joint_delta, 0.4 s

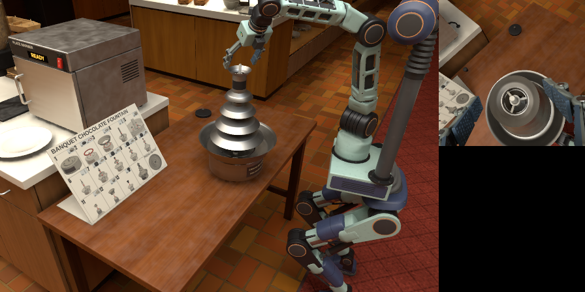R joints -59 6 -31 75 -28 90 71, 482 105 475, 38 -39 -84, -71 -70 0, 102. Torso joints 186. Base. Camera 151 1313 923, 27 -80 -54, -95 -33 1

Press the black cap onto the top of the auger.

R526529494404519551445500
